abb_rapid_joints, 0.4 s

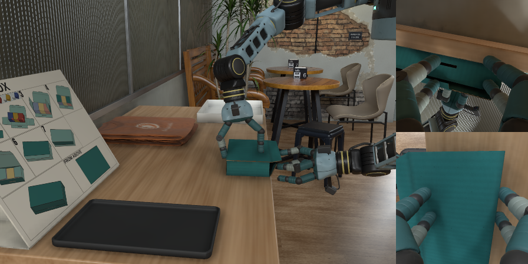R joints 79 -6 -124 51 119 -57 46, 452 57 51, -19 15 -97, 98 5 -19, 81, tips 19 -46 131, 19 51 130, -19 52 130, -19 -45 131. L joints 1 28 -81 86 -87 -66 40, 345 64 13, 97 -19 -17, 16 97 -16, 52, tips 18 34 131, 19 -35 131, -19 -40 131, -19 38 132. Torso joints 822. Base. Camera 430 1025 354, 14 -96 -25, -99 -15 -1
T_ROB_R: MoveAbsJ [78.6,-6.4,-123.8,51.3,118.9,-57.3,46.5], vmax, fine, tool0;
T_ROB_R: g_MoveTo 80.9;
T_ROB_R: Set_thumb [18.8,-45.7,130.9];
T_ROB_R: Set_index [18.6,51.4,130.2];
T_ROB_R: Set_middle [-18.6,51.8,130.4];
T_ROB_R: Set_ring [-18.6,-44.5,131.1];
T_ROB_L: MoveAbsJ [0.9,28.4,-80.6,85.7,-87.5,-65.5,40.5], vmax, fine, tool0;
T_ROB_L: g_MoveTo 52.3;
T_ROB_L: Set_thumb [18.3,33.9,131.5];
T_ROB_L: Set_index [18.6,-34.6,131.3];
T_ROB_L: Set_middle [-18.6,-39.5,131.1];
T_ROB_L: Set_ring [-18.6,37.8,131.7];
Set_torso [821.8];
Set_base [0.0,0.0,0.0];

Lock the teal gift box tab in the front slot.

T_ROB_R: MoveAbsJ [79.0,-5.6,-124.4,53.9,118.2,-55.2,48.2], vmax, fine, tool0;
T_ROB_R: g_MoveTo 58.2;
T_ROB_R: Set_thumb [18.6,-46.6,131.7];
T_ROB_R: Set_index [18.6,35.4,130.9];
T_ROB_R: Set_middle [-18.6,34.2,131.2];
T_ROB_R: Set_ring [-18.6,-48.0,132.0];
T_ROB_L: MoveAbsJ [4.4,35.4,-83.3,89.5,-89.2,-56.8,37.5], vmax, fine, tool0;
T_ROB_L: g_MoveTo 52.0;
T_ROB_L: Set_index [18.6,-34.7,131.3];
T_ROB_L: Set_middle [-18.6,-22.0,130.3];
T_ROB_L: Set_ring [-18.6,32.5,131.0];
Set_base [0.0,-0.1,0.0];
